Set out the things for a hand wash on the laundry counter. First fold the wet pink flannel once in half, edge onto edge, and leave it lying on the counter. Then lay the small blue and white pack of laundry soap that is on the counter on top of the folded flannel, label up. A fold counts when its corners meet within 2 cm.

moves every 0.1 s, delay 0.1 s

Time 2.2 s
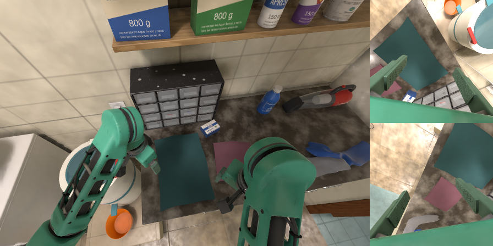C558 R542627267500600500422500563104e525600181 L470639294500600500423500563104e422612221

B547454569
B545456566
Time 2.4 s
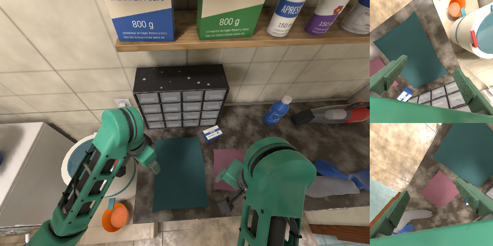C558 R542627267500600500422500563104e529600183 L470639293500600500423500563104e425612219

B542459561
B540461558
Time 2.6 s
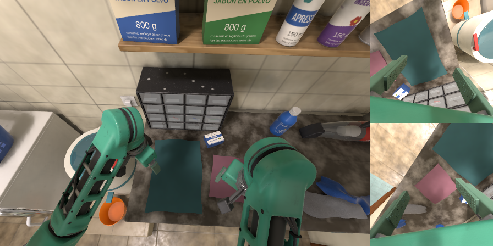C558 R542627267500600500422500563104e528600183 L470639294500600500423500563104e424612220

B536465552
B532468547
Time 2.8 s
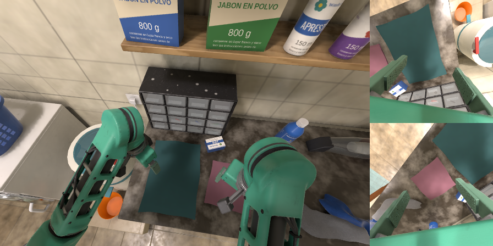C558 R542627267500600500422500563104e527600182 L470639294500600500423500563104e424612220

B528471542
B524475536
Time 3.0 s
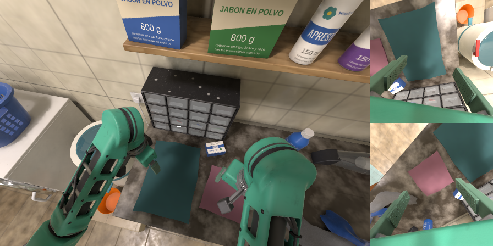C558 R542627267500600500422500563104e527600182 L470639294500600500423500563104e423612220

B520479530
B515484523
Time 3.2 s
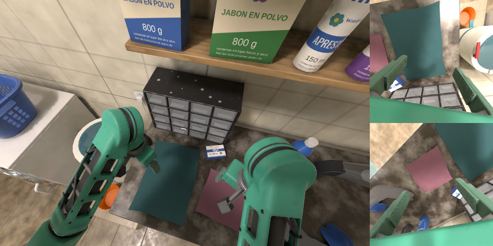C558 R542627267500600500422500563104e526600182 L470639294500600500423500563104e423612220

B511489517
B506493510
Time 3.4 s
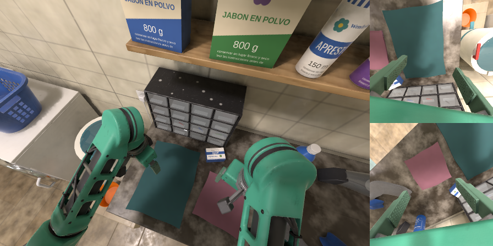C558 R542627267500600500422500563104e525600181 L470639294500600500423500563104e422612221

hold
hold
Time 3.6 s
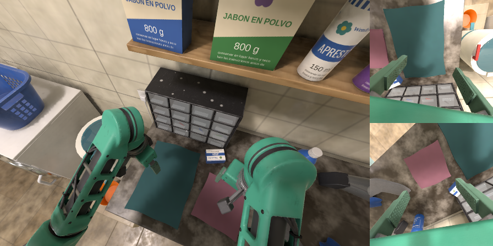C558 R542627267500600500422500563104e525600181 L470639294500600500423500563104e422612220

hold
hold
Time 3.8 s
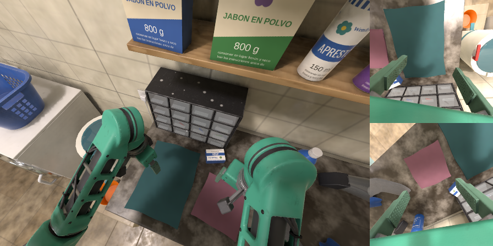C558 R542627267500600500422500563104e525600181 L470639294500600500423500563104e422612221

hold
hold
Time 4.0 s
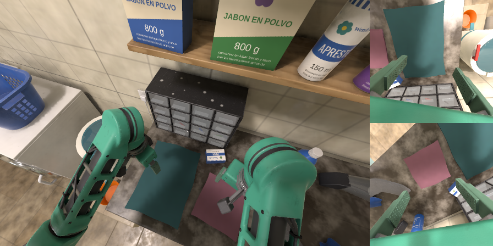C558 R542627267500600500422500563104e525600181 L470639294500600500423500563104e422612221

R501504499500496500500 L504503498500503500500
R503509498500491500495 L509506497500506500495
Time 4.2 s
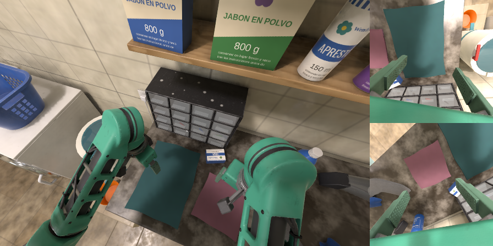C558 R542627267500600500422500563104e525600181 L470639294500600500423500563104e422612221

R505515496500486500500 L515510494500510500500
R507518496500483500491e501515496 L519513493500513500492e500504502
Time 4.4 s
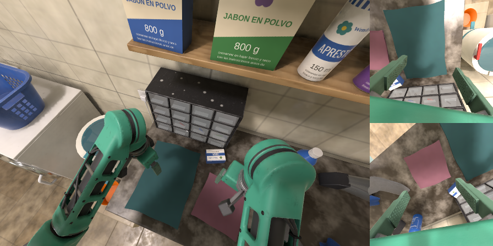C558 R543630266500600500416500554104e525602180 L473642292500600500428500569104e422613221

R507520495500481500500 L521515492500515500500
R507520495500481500491 L522516492500516500493
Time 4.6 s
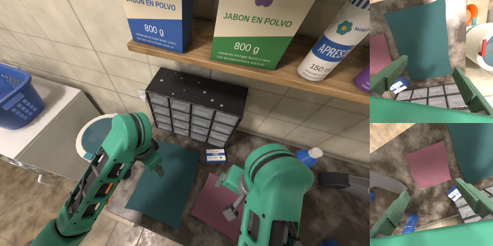C558 R544633265500600500411500546097e525605179 L476643291500600500433500574096e421613222

R507519495500481500500 L522515492500516500500
R508520495500481500497 L522515492500515500497
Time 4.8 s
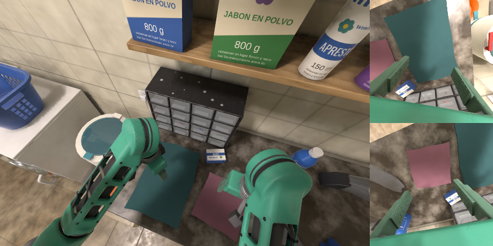C558 R546637264500600500405500530092e525606178 L482647289499600500444500583092e422615224

R507520495500481500500 L523515492500515499500
R507521495500481500496 L523515492500516499496
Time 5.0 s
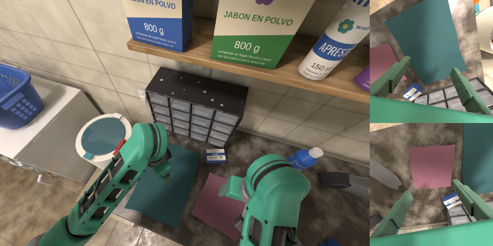C558 R548641263500600500402500520089e525608176 L485649288499600500451499587089e423617225

R507519495500481500500 L522516492500516499500
R508520495500481500497 L522515492500515500497
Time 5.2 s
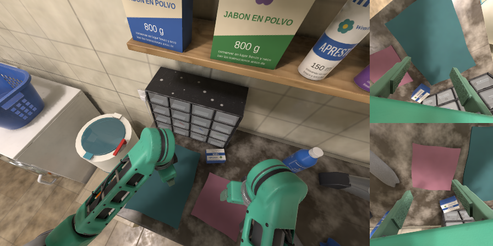C558 R549645262500600500400500507085e525610175 L490653286500600500461500592085e423618226

R507520495500481500500 L522515492500515500500
R507520496500481500496 L522515492500516500496
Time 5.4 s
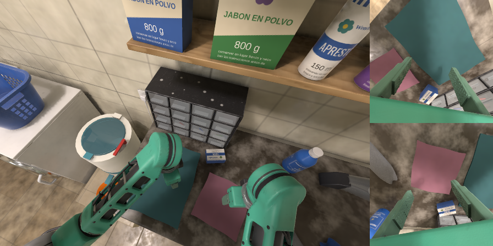C558 R551650261500600500401500490082e525611174 L495657284499600500474500597082e425619228

R507519496500481500500 L522515492500516499500
R508520495500481500497 L522515492500515499497
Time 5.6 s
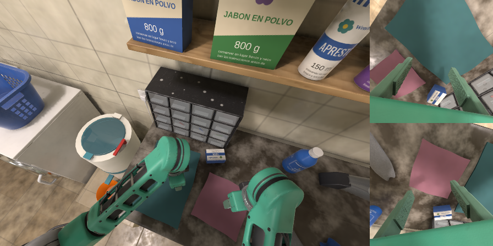C558 R552653261500600500402500480078e525612173 L499659283499600500482500598078e426621229

R508520494500481500500e499501492 L523515491500515499500
R507520495500481500496e499498495 L522515492500516500496e510508506
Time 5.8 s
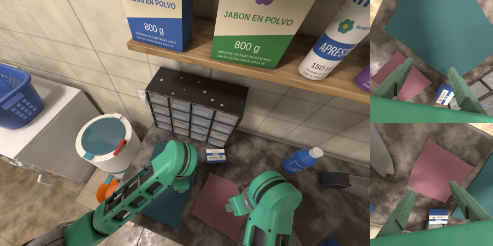C558 R553657260500600500406500467075e525613171 L503662282500600500493500600075e428622230

R507520495501481500500e500497497 L522516492500516500500e511508506
R507520495501481500497 L522516492500515500497
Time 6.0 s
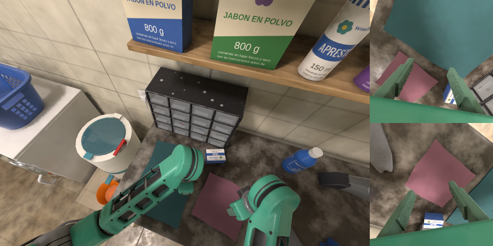C558 R555661259499600499411499454071e525612170 L508665280499600500505500600071e430623232

R507519495501481499500 L523515491500515499500
R507520495500481499497e499509496 L522515492500516499496e506501503
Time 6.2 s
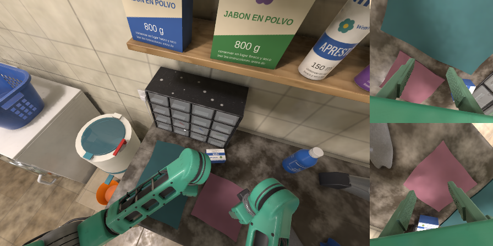C558 R557666257500600500420500440068e524613169 L513669278499600500518500598068e433624233

R507520495500480500500 L522515492500516499500
R507519496500480500496 L522515492500515500497
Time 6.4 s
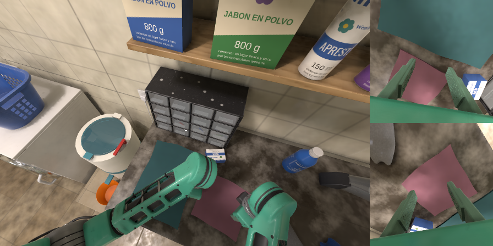C558 R558669256500600500427500432065e524615168 L517671277500600500526500597064e435624234

R507519495500481500500 L522514493500514500500
R507519495500483500500 L519512493500513500500
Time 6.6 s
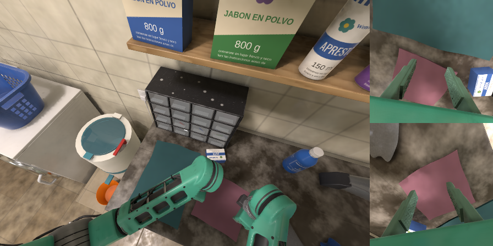C558 R559672256500600500437500422061e524615168 L521674275499600500536500593061e438624235

R505514496500487500500 L513509495500510499500
R503510498500491500500 L509507496500507499500
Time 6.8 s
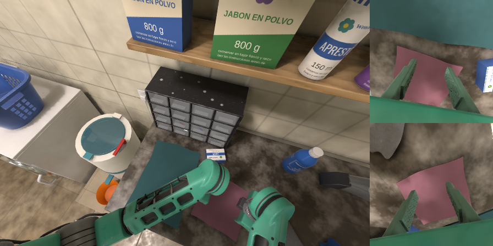C558 R560676255500600500446500416061e524616167 L525677274499600500544500590061e440624235

R502505499500495500500 L505504498
L502501500500501500500
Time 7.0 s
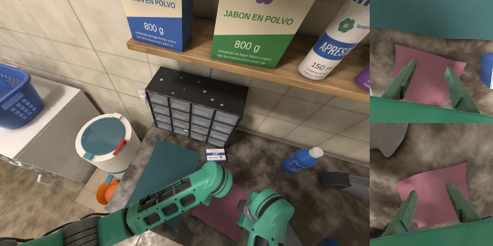C558 R561678254500600500451500413061e524616167 L526678273500600500548500588061e440624236

hold
hold
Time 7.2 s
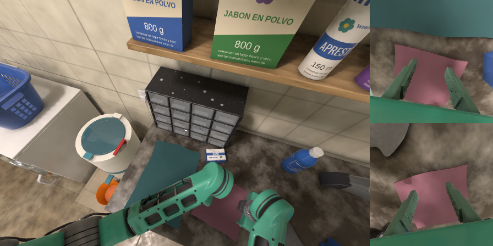C558 R561678254500600500452500412061e524616167 L527678273500600500548500588061e440624236

L500500500
R499504500 L501504499
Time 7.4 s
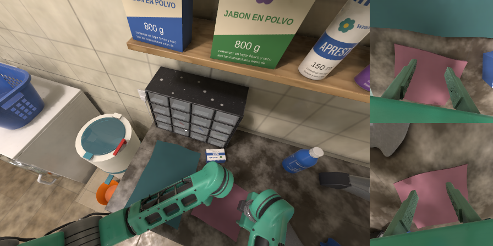C558 R561678254500600500452500412061e524616167 L527678273500600500548500588061e440624236

R499512501 L503512499
R500519501 L505518498
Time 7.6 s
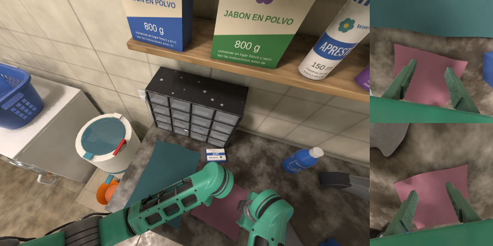C558 R561680254500600500452500412061e524617167 L527680273500600500548500588061e441625236

R500520502 L505521498
R500518501 L504518499
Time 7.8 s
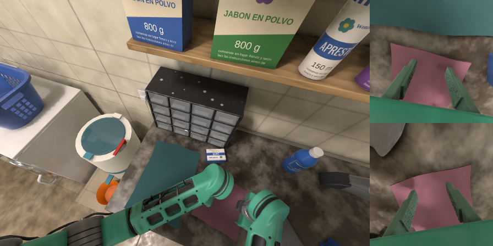C558 R561684255500600500452500412061e524618168 L528684273500600500548500588061e441626236

R500516500 L502516499
R500513500 L501513500
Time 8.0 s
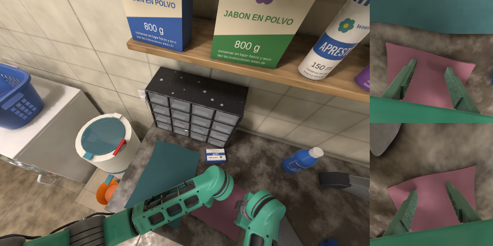C558 R561688255500600499452500412061e525619168 L529687272500600500548500588061e442626236

R500512501 L500512500
R500509501 L500509500
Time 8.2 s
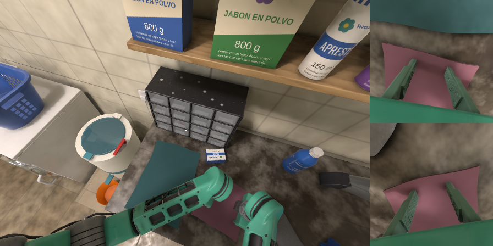C558 R561690255500600500452500413061e525619168 L529690272500600500548500588061e442627236

hold
L499503500500500500497
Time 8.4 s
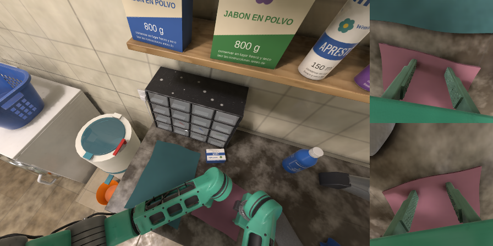C558 R561690255500600500452500412060e525620168 L529691272500600500548500588061e442627236

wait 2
L499503500500500500496
L499503500500500500509
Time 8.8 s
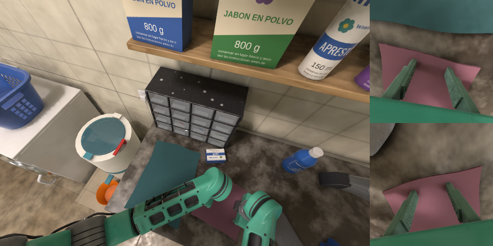C558 R561690255500600500452500412060e525620168 L529690273500600500548500588060e442627236

hold
hold
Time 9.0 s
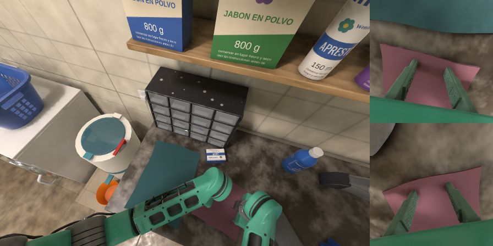C558 R561690255500600500452500412060e525620168 L529691273500600500548500588057e442627236

R499504499500500500490 L499503499500500500490
R499504499500500500490 L499504499500500500490
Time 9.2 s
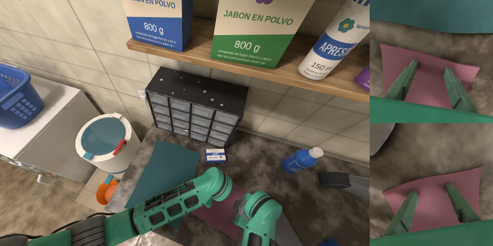C558 R561690255500600500452500413060e525620168 L529690273500600500548500588059e442627236

R499505498500499500490 L498505499500500501490
R499506498 L498506499500500501490
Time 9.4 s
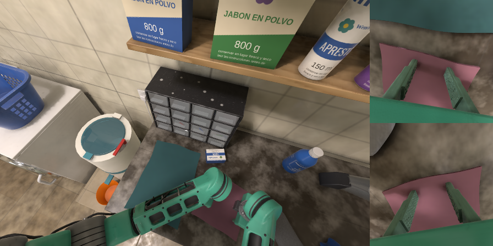C558 R561690255500600500452500412060e525620168 L529691273500600500548500588055e442627236

R499507498 L498506499500500500490
R499508498500500500490 L498506499500500500490
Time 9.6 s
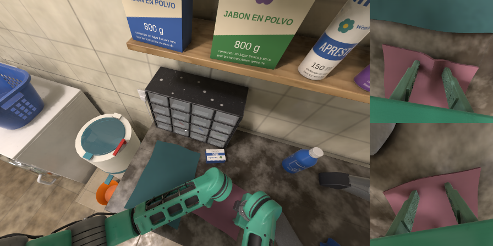C558 R561691255500600500452500412050e525620168 L529691273500600500548500588049e442627236

R499508498500500500490 L498507499500500500490
R499509498500500501490 L498508499500500501490
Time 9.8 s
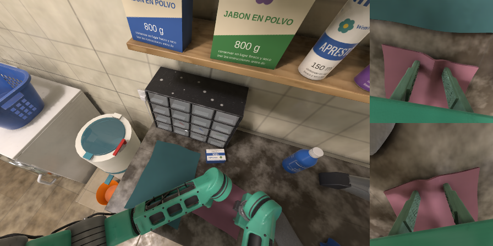C558 R561691255500600501452501412050e525620168 L529691273500600500548499588042e442627236

R499509497499500501490 L498508499500500501490
R499510497 L497508499500500501490
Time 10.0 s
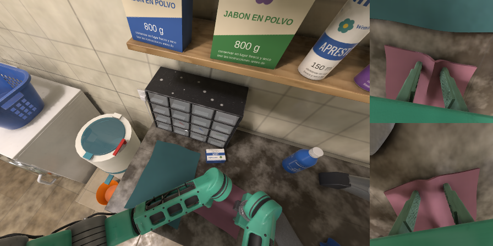C558 R561691256500600501452500412048e525620168 L529692273500600500548500588038e442627236

R499510497499500500490 L497507499500500500490
R498508496500500500490 L497507499500500500490
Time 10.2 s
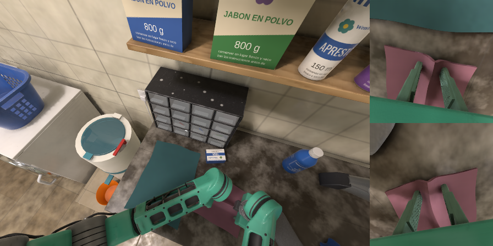C558 R562691256500600500452500412037e525620168 L529692273500600501548499588033e442627236

R498508496500500500490 L497507498499500500490
R498507496499500500490 L497506498500500501490
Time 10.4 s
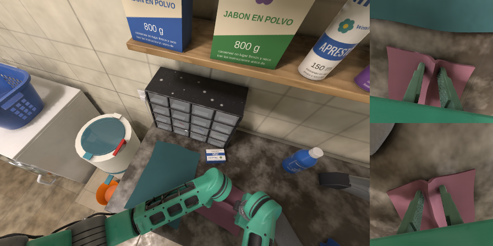C558 R561692255500600501452501412027e525620168 L529692273501600500548500588023e442627236

R498506497499500500490 L497505499500500501490
R498505497499500500490 L498504499500500501491
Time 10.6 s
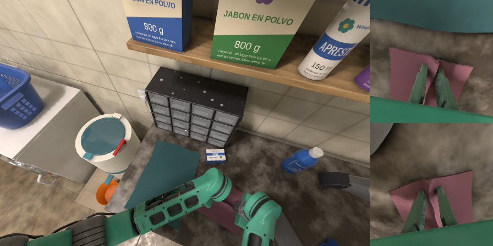C558 R561692255500600500452500412017e525620168 L529693273500600500548500588014e442627236

R498504498500500500491 L498504499500500500493
R499504498500500500493
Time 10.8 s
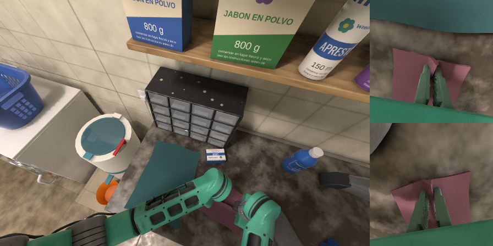C558 R561692255500600500452501412009e525620168 L529693272500600500548500588006e442627236

R499503498500500500495
hold
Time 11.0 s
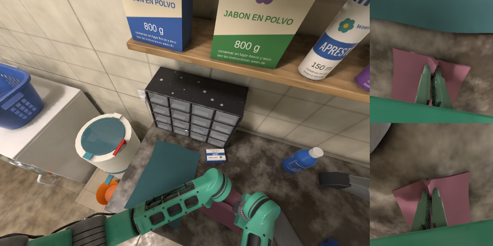C558 R561692255500600501452501412005e524620168 L529693272500600500548500588006e442628236

R499501498 L498501499
R499491498 L498491499
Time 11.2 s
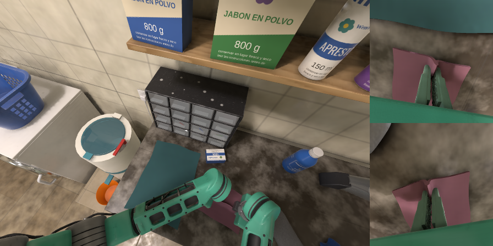C558 R561692255500600501452501412005e524620168 L529693272500600500548500588006e441628236

R499480499 L498480500
R501470501 L500470501
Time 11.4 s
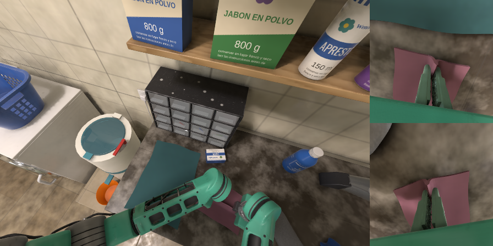C558 R561689255500600501452501412005e524620167 L529689272500600500548500588006e441627236

R502466502e501488502 L501466502
R503463504 L503462504e507492503
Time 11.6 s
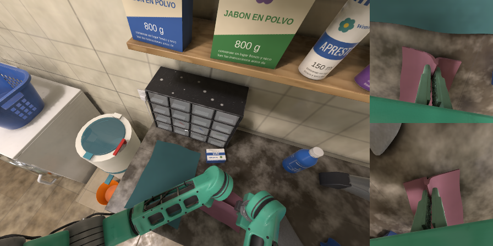C558 R561683255500600501452501412005e524618168 L529683273500600500548499588006e442626236

R504463505e502495504 L503463506e508492504
R503471504501500499500 L502471505502500500500
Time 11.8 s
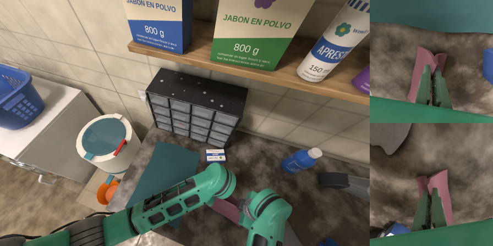C558 R562676256500600501452501412005e525618169 L530676274500600500548500588006e443625237

R500480500504500498500e497492492 L499480501504500498500e501497500
R496498493506500496500 L495497494507500497500e485505492
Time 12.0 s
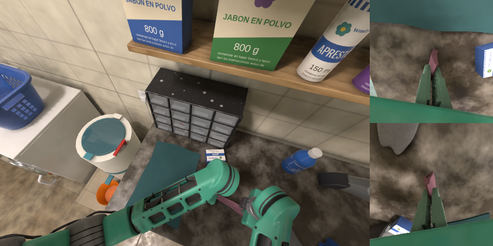C558 R562671257502600503452503412005e524617168 L530672274502600503548497588006e443625236

R494510488509500495500 L493509488509500495500e476507488
R493515487510500495500 L492515487510500495500
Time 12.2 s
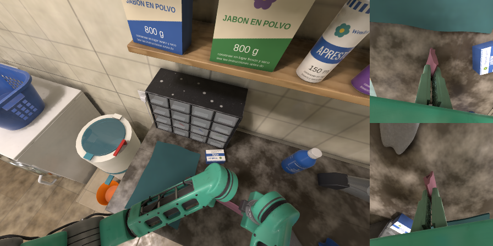C558 R561673254505600508452510413005e522618162 L528673272505600509548490587006e438626234

R494513489511500494500 L494513489510500494500
R495512490511500494500 L495512490510500494500
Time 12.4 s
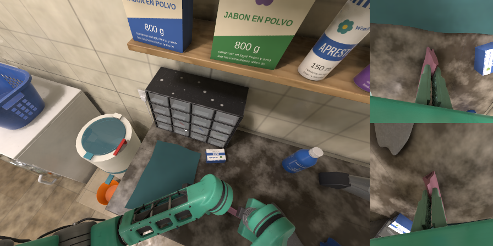C558 R559676252510598518453520414005e519619155 L527675269510598517547480586006e433627232

R495513490510500494500 L494512490510500494490
R494512489510500494500 L493512489510500494500
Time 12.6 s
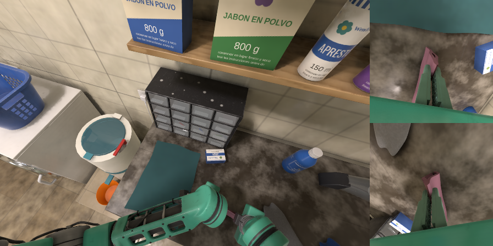C558 R558678250512597523454526415005e516620148 L526677268512597522546474585006e428628230

R495511490510500494500 L494512490510500495500
R495512490510500495500 L494513490510500495500
